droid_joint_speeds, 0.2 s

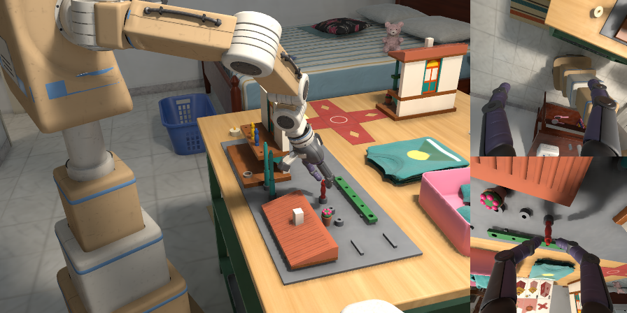R joints 82 54 -123 87 -30 -19 36, 465 -429 857, 42 -5 -91, 12 99 0, 23, tips 0 -20 146, 0 20 146. L joints 122 44 -111 114 -83 21 -113, 358 308 1109, 0 0 -100, 0 -100 0, 126, tips 0 75 146, 0 -74 147. Torso joints 598. Base. Camera -228 -1121 1457, 47 75 -47, 82 -56 -7

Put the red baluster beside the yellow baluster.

[-0.07, -0.05, 0.01, -0.08, 0.05, 0.01, -0.01, 0.82, 0.000, 0.000, 0.000, 0.000, 0.000, 0.000, 0.00, 0.00, 0.00, 0.00, 0.00, 0.00, 0.00, 0.00, 0.000, 0.000, 0.000, 0.000, 0.000, 0.000, 0.000, 0.000, 0.000, 0.00]
